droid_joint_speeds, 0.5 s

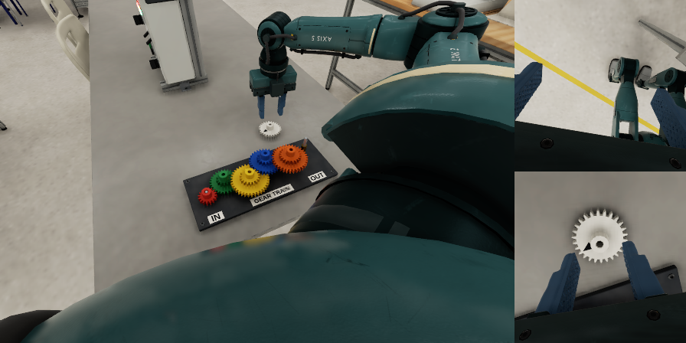R joints 82 80 -90 93 -92 82 -133, 416 -480 69, -1 0 -100, -54 -84 0, 44. L joints -12 125 30 103 127 -95 29, 376 347 338, 0 0 -100, 0 -100 0, 110. Torso joints 304. Base. Head -48 52. Camera 80 -56 476, 42 -46 -78, -74 -68 0

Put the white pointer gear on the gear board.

[-0.04, -0.01, -0.02, -0.01, -0.01, -0.05, 0.02, 0.60, 0.00, 0.00, 0.00, 0.00, 0.00, 0.00, 0.00, 0.00, 0.000, 0.000, 0.000, 0.000, 0.00, 0.00]
